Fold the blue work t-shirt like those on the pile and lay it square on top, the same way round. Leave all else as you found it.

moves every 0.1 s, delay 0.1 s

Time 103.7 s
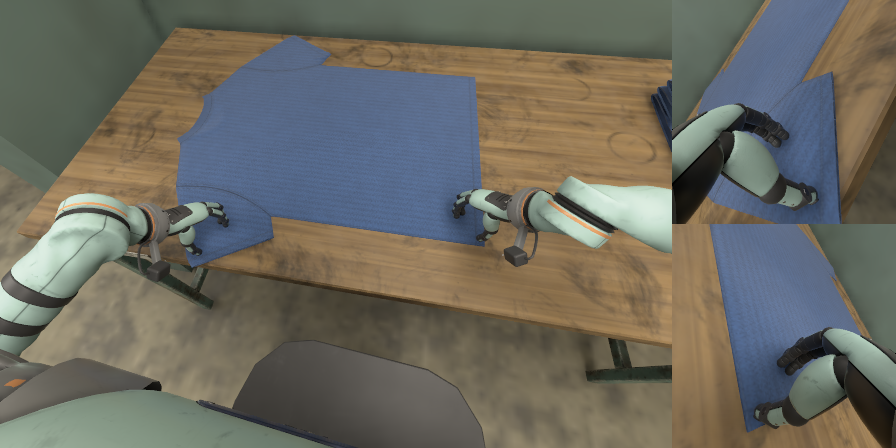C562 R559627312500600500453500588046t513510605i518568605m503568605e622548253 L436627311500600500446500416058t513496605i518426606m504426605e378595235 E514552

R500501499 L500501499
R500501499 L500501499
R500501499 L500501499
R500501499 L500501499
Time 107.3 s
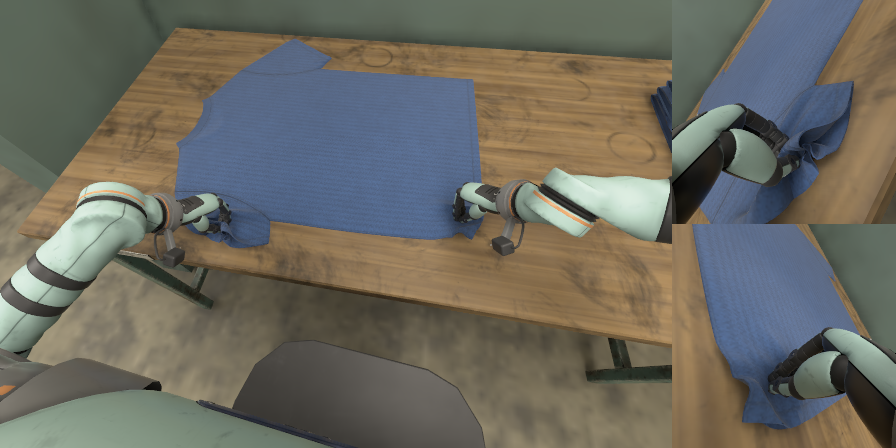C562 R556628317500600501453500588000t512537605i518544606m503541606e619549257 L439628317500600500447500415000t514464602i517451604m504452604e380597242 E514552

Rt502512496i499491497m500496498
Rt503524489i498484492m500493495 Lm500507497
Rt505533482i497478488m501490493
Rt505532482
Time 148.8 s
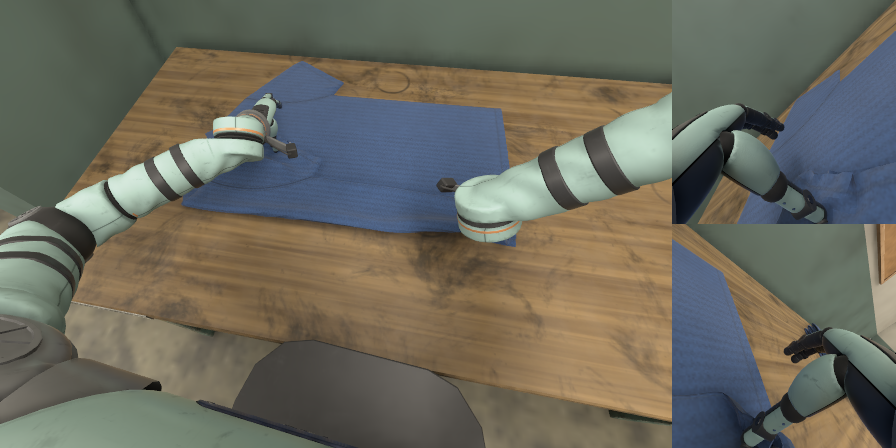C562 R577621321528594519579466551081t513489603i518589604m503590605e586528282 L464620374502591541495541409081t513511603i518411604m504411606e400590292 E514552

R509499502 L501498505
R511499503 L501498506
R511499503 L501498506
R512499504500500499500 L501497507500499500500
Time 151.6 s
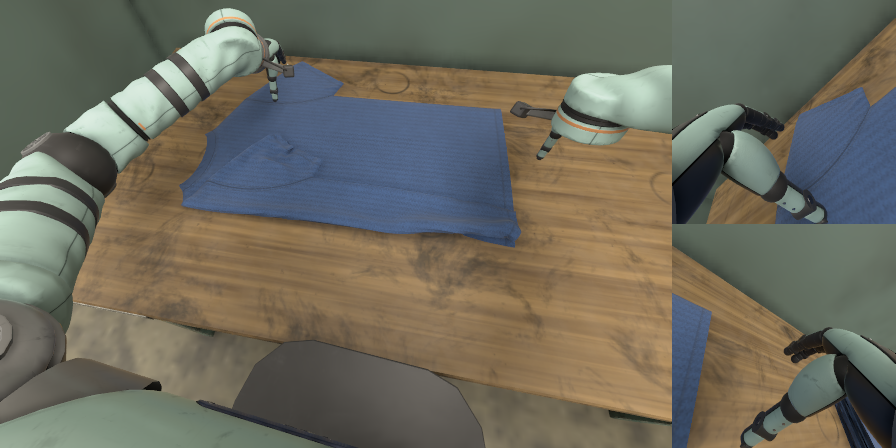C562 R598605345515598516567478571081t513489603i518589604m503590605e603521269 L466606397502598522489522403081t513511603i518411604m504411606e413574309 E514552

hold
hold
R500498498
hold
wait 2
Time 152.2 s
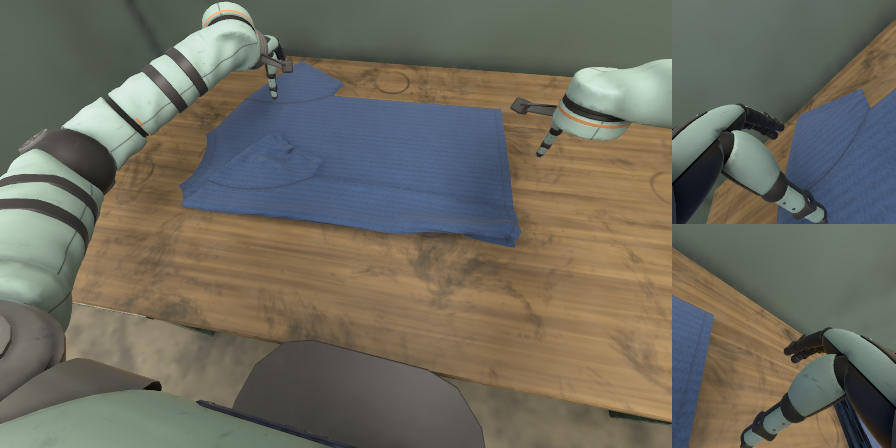C562 R597604346515598516567479571081t513489603i518589604m503590605e603520268 L466605397503598520488521403081t513511603i518411604m504411606e413573309 E514552

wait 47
R499500499500500501500
R495502499500501505500
R490505500501503510500
R484508501502505516500e502508502
R478511501503507523500e502509502
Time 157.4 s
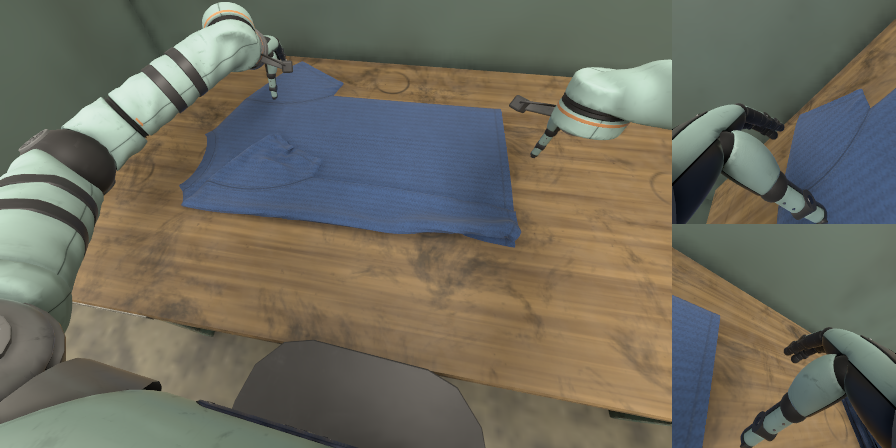C562 R595606346507598516570484570081t513489603i518589604m503590605e603522268 L466605397503598520488521403081t513511603i518411604m504411606e413573310 E514552

R471512502504509529500e504512501
R465510503505513535500e505515501
R460507504504517542500e505516501
R457503506503520549500e506519501
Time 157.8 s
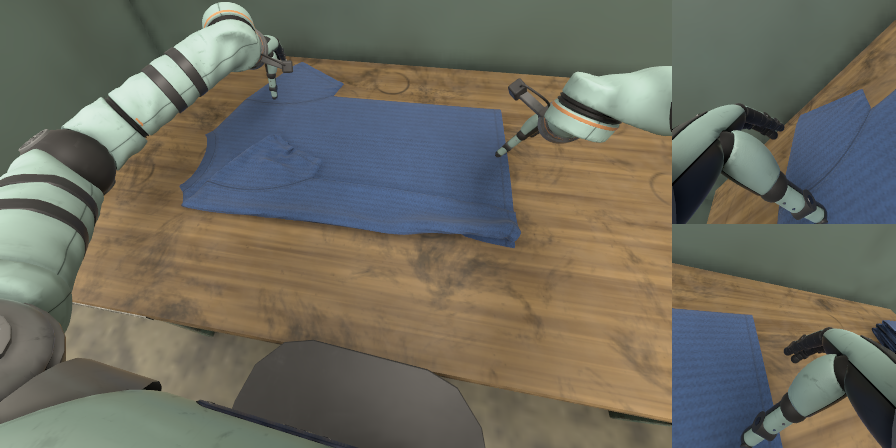C562 R581611348469592524580512558081t513489603i518589604m503590605e605527269 L466605398503598521488521403081t513511603i518411604m504411606e413573309 E514552

R457494510503524555500e507518499
R460483514501528560500e508521498
R465473517499531566500e507521498
R474464520498533571500e507525499
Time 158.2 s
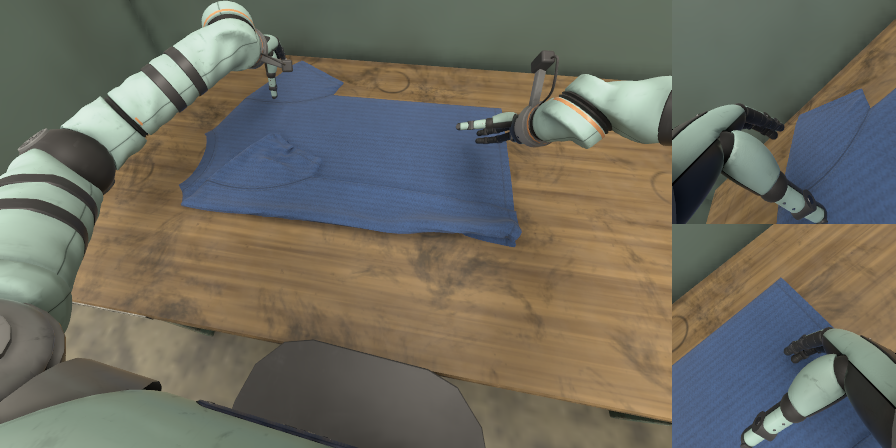C562 R561607354425545548563571532081t513489603i518589604m503590605e608533268 L466605397503598520488521403081t513511603i518411604m504411606e413573309 E514552

R485458522496533574500e506526498
R499457523495533575500e505526498
R515459522496533575500e504525497
R528467519497532570500e502527498
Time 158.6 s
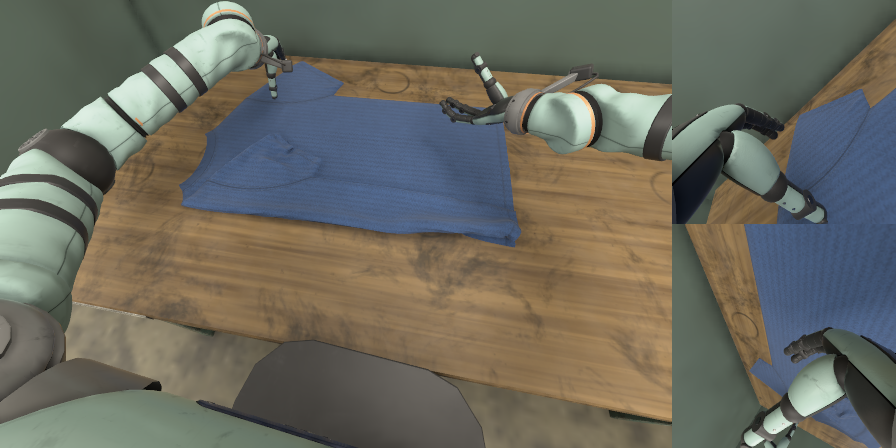C562 R555588366453472584474595517081t513489603i518589604m503590605e610543267 L466605397503598520488521403081t513511603i518411604m504411606e413573310 E514552

R531480515497530562500e499526500
R533494510496530555500e496524503
R536505506494532552500e494523504
R541506503495534556500e493520504
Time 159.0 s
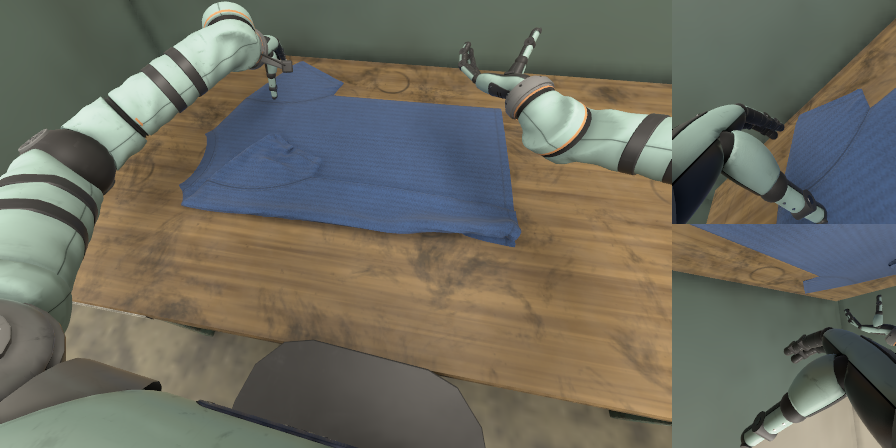C562 R571579374531467589418539542081t513489603i518589604m503590605e610552267 L466605397503598520488521403081t513511603i518411604m504411606e413573310 E514552

R548500501500537565500e492516505
R549498496506540570500e491513506
R544502489509542569500e491511506
R535509483510541563500e491511506
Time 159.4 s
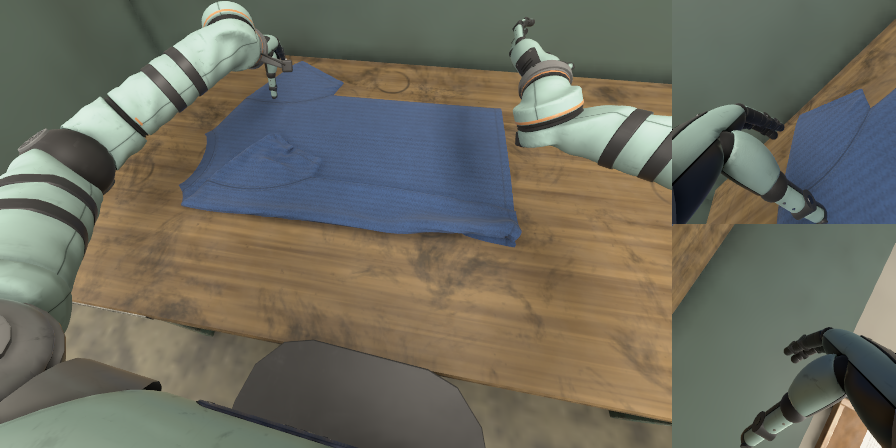C562 R593583373578525557451468581081t513489603i518589604m503590605e608559268 L466605397503598520488521403081t513511603i518411604m504411606e413573309 E514552

R526513480510540556500e491510505
R518515477508539549500e491509505
R511515476506536542500e492508505
R505514477504533535500e493507505
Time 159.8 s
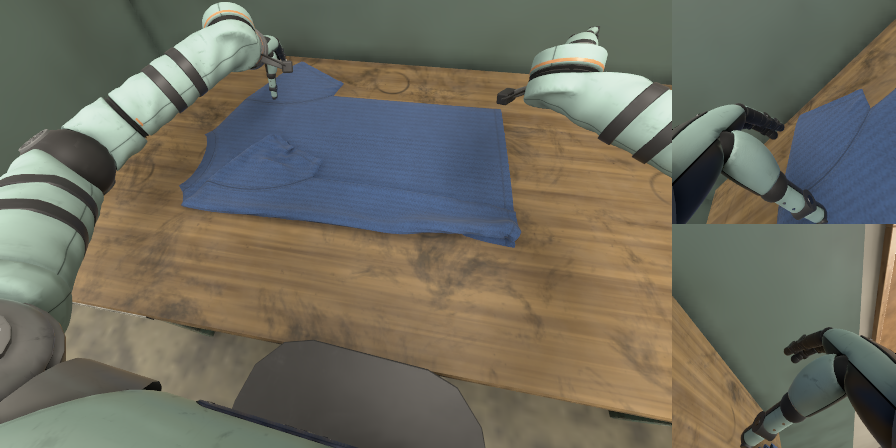C562 R605592362549585521551453572081t513489603i518589604m503590605e606564269 L466605397503598520488521403081t513511603i518411604m504411606e413573309 E514552

R502510479502530530500e493506504
R500508481501526524500e494505504
R498506483500522519500e495504503 L500498499
R498504486500517515500
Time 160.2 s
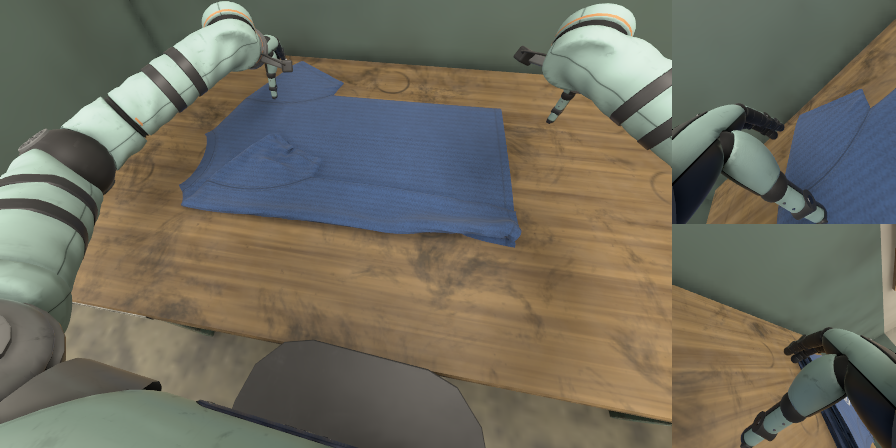C562 R604597354519597511587478544081t513489603i518589604m503590605e605566269 L466605397503598520488521403081t513511603i518411604m504411606e413573309 E514552

R498502489499513512500
R498501492499509508500
R498500495499505504500
R499499497500502502500
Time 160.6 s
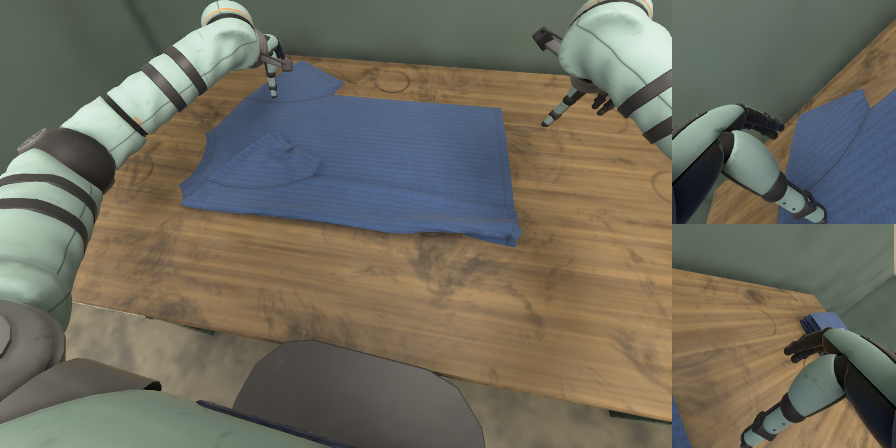C562 R603599350503600509597495524081t513489603i518589604m503590605e604567270 L466605397503598520488521403081t513511603i518411604m504411606e413573309 E514552

hold
hold
R500498498
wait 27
B504504500
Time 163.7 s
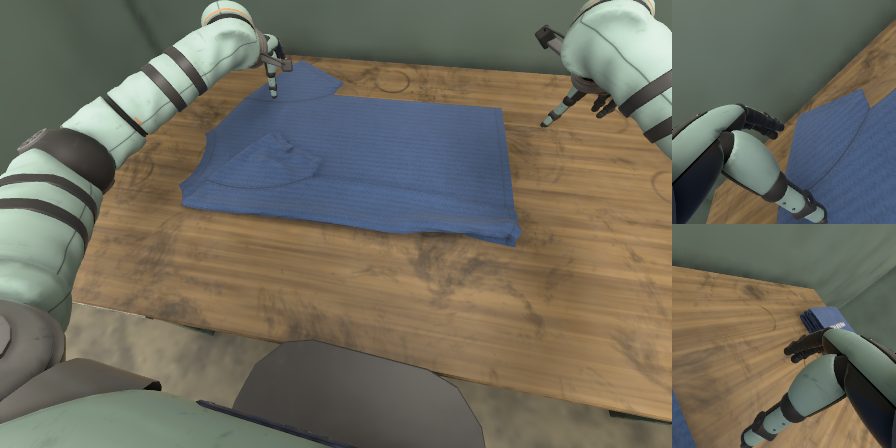C562 R603599349502600509597496523081t513489603i518589604m503590605e604567270 L466605397503598520488521403081t513511603i518411604m504411606e413573309 E514552

B510511500
B513514500
B509510500
hold
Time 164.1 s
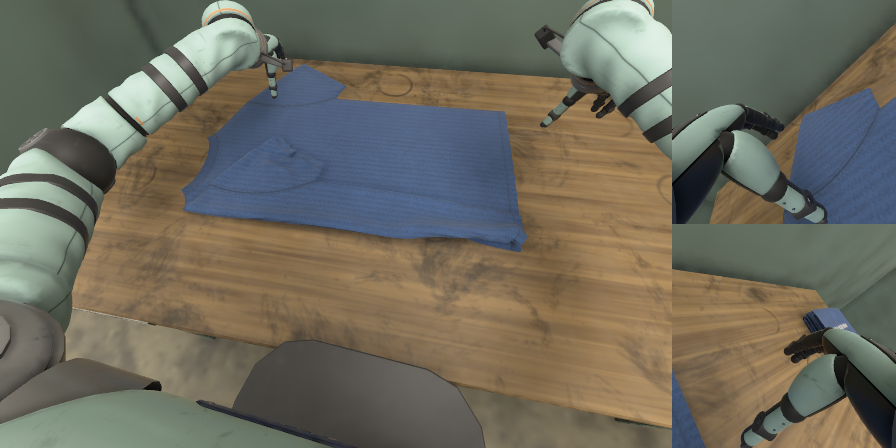C562 R603599350501600509597497523081t513489603i518589604m503590605e603567271 L466605398503598521488521403081t513511603i518411604m504411606e412573310 E514552

hold
B501501500
B502502500
B502503500
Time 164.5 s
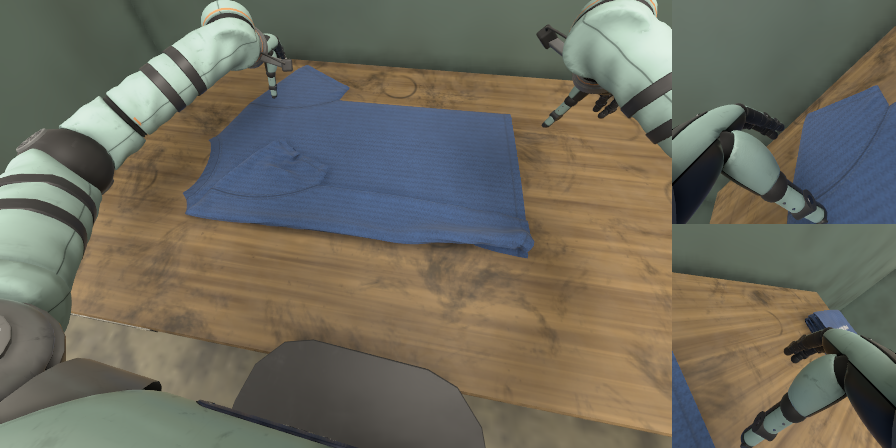C562 R603599349501600509597496523081t513489603i518589604m503590605e604567270 L466604397503598521488521403081t513511603i518411604m504411606e412573310 E514552

B503503500
B504504500
B504505500
B505505500
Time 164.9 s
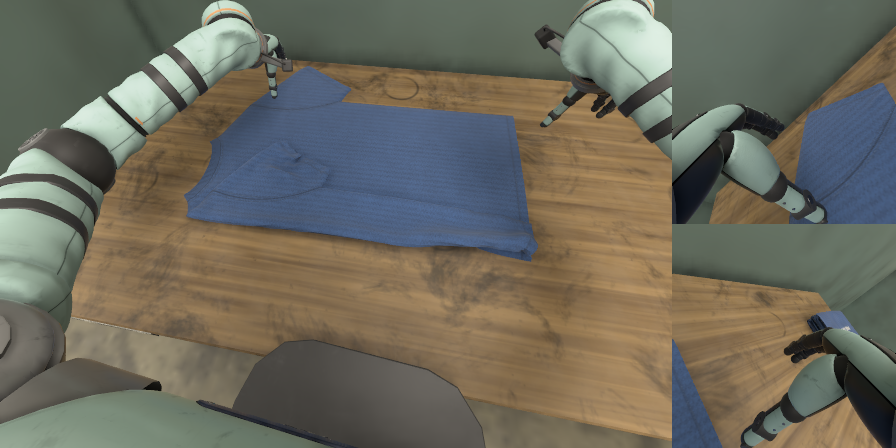C562 R603599349502600509597496523081t513489603i518589604m503590605e604567269 L466605397503598520488520403081t513511603i518411604m504411606e413573309 E514552

B505505500
B505506500
B506507500
B507507500
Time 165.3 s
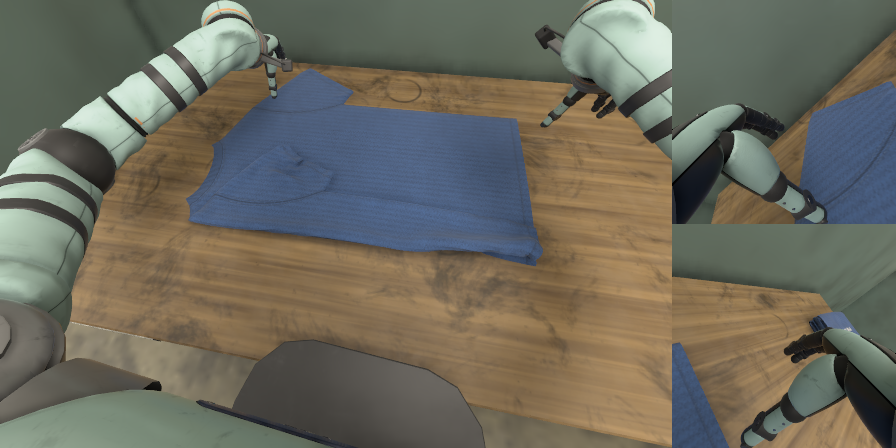C562 R603599349501600509597497523081t513489603i518589604m503590605e604567270 L466605397503598520488521403081t513511603i518411604m504411606e412573309 E514552

B507507500
B507508500
B507508500
B507508500
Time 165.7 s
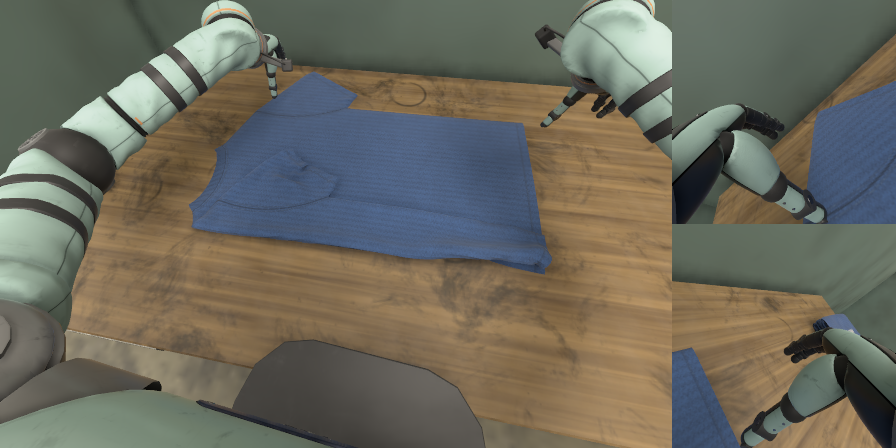C562 R603599349502600509597497523081t513489603i518589604m503590605e603567270 L466605397503598520488521403081t513511603i518411604m504411606e412573310 E514552

B507508500
B507507500
B507507500
B507508500
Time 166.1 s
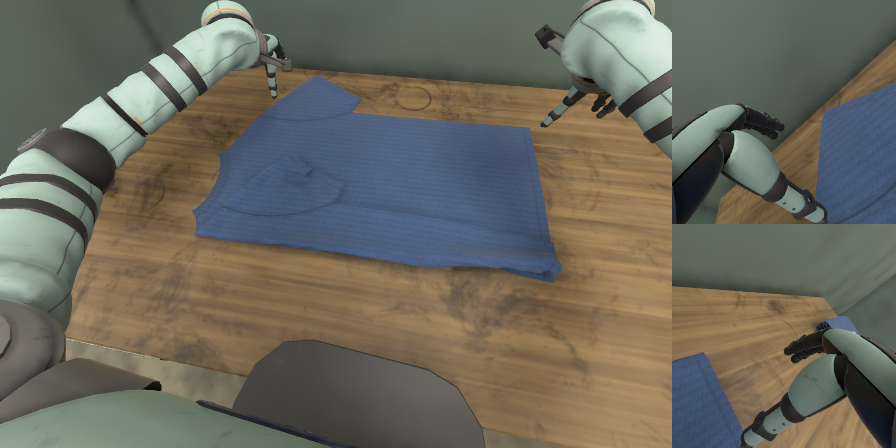C562 R603599349502600509597496523081t513489603i518589604m503590605e604567269 L466605397503598520488521403081t513511603i518411604m504411606e413573309 E514552

B507508500
B506507500
B506507500
B506507500
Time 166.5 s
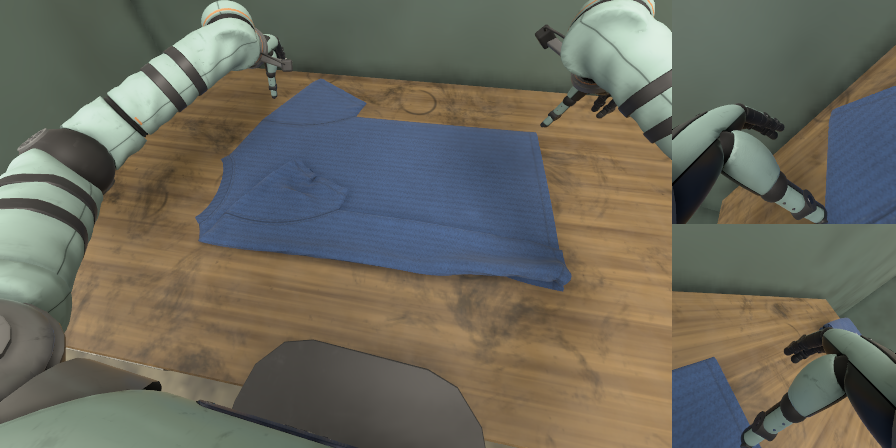C562 R603599349502600509597496523081t513489603i518589604m503590605e604567270 L466605397503598520488521403081t513511603i518411604m504411606e412573310 E514552

B506506500
B506506500
B505506500
B504505500
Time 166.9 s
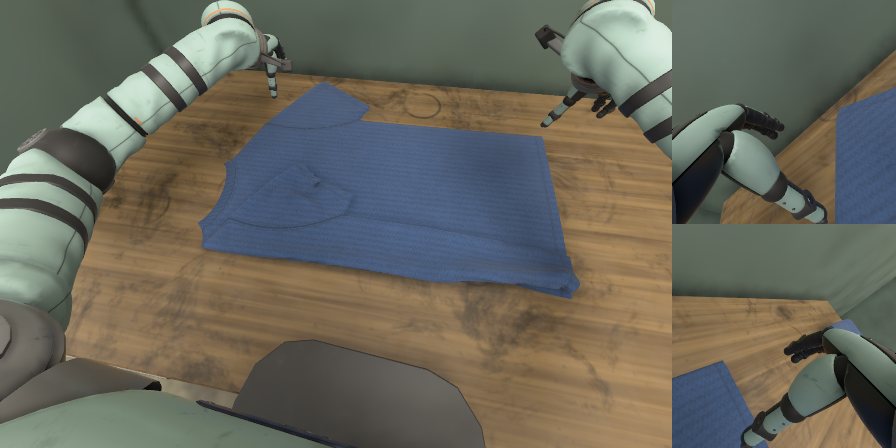C562 R603599349502600509597497523081t513489603i518589604m503590605e604567270 L466605397503598520488521403081t513511603i518411604m504411606e412573310 E514552

B504504500
B503503500
B503503500
hold
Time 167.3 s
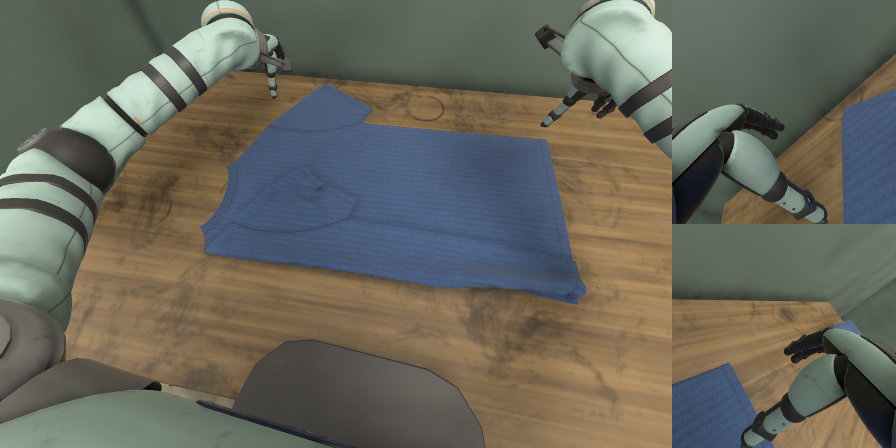C562 R603599349502600509597496523081t513489603i518589604m503590605e604567269 L466605397503598520488521403081t513511603i518411604m504411606e413573309 E514552

B501502500
hold
hold
hold
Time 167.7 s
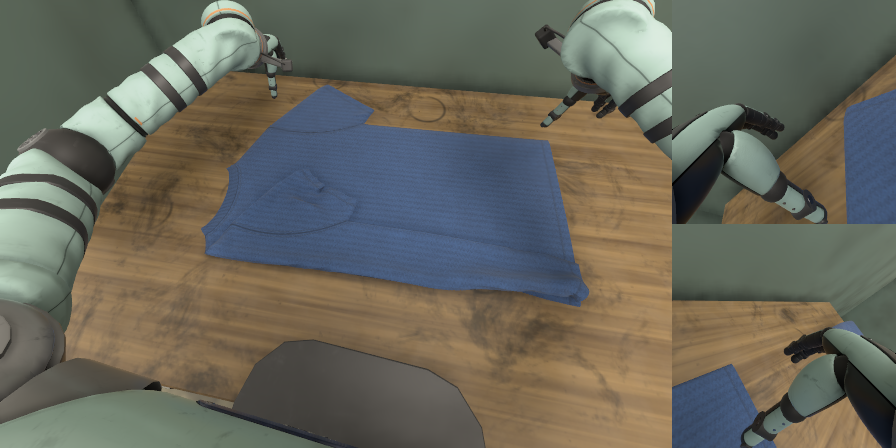C562 R603599349502600509597496523081t513489603i518589604m503590605e604567269 L466605397503598520488521403081t513511603i518411604m504411606e413573309 E514552

hold
hold
hold
hold
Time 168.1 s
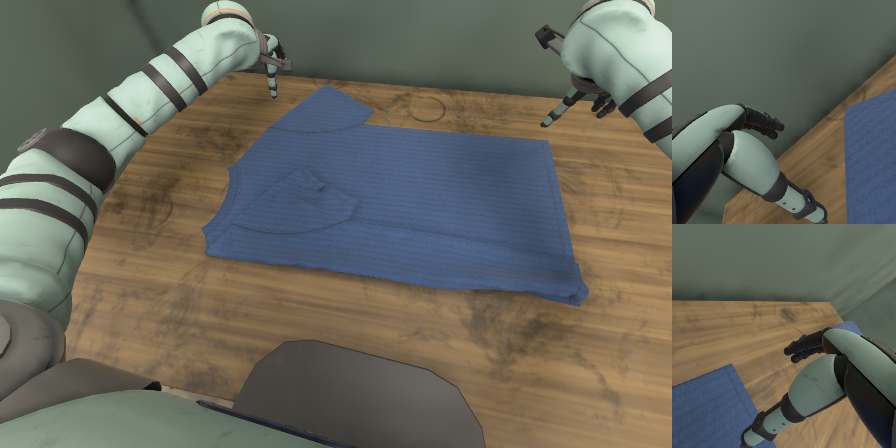C562 R603599349502600509597496523081t513489603i518589604m503590605e604567270 L466605397503598520488521403081t513511603i518411604m504411606e413573309 E514552

hold
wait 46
R499500500m500499500 L505498499t500499500
R498502502500501500500t500501500i500499501m500498500 L510498500499499500500i500501501m500501500
R498504504500502500500 L514499502498498500500
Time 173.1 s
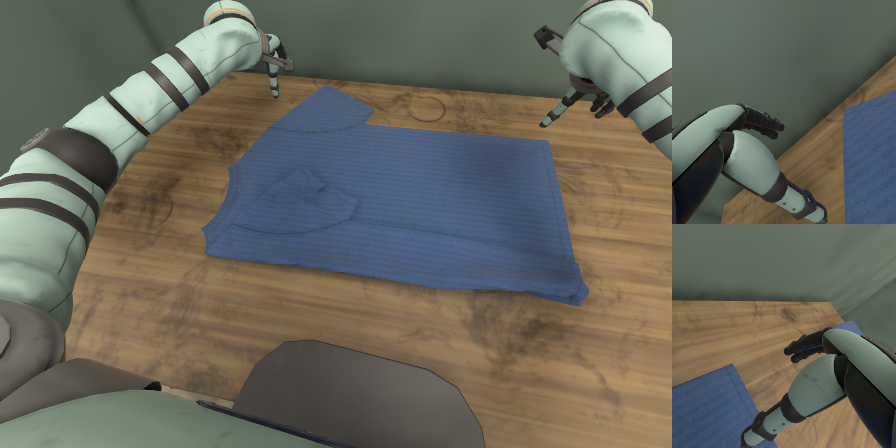C562 R602600350502600509597496522081t513489603i518589604m503590605e604567270 L468605397503598520488520403081t513510603i518411604m504411606e413573310 E514552

R498506506500503500500t500502501i500497501m500497500 L519500502497498500500t500498501i500503501m500502500
R497508507500504500500 L522501503497498500500
R496510507501504500500t500503501i500497501m500497500 L523503503497498501500t500497501i500501500m500502500
R496512508501504501500 L524505503497497501500t500494502m499500500
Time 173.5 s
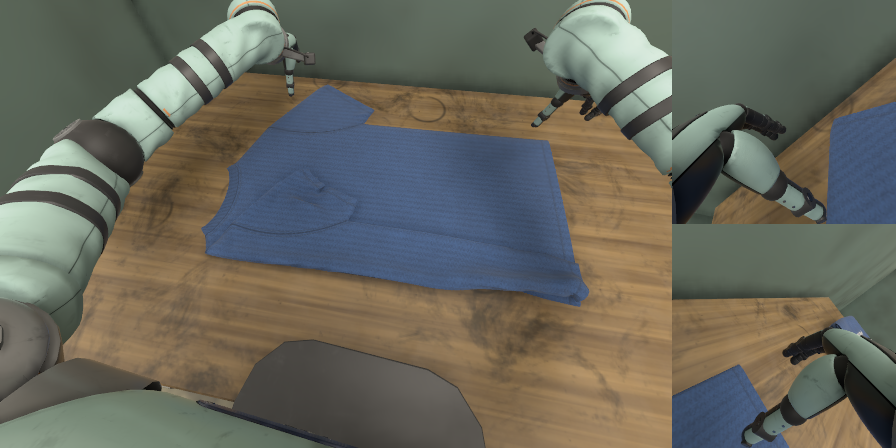C562 R601603353502600508598497517081t513491604i518586605m503587605e600568273 L476606399502599516491516402081t513509604i518415606m504413605e421573313 E514552

R497513508500505501500t500504500i500497500m500497500 L524506504496497500500t500488502i500503501m500502500
R497514507500505500500t500506502i500497501m500499501 L522508505496497500500t500498500i500500499m500504500
R497514506501505500500t500503500i500500499m500497500 L520510505496497500500t500492501i500501500m500503500
R498514505501505500500t500502500i499500500m500499500 L516510504496497500500t500503499i500496499m500501500
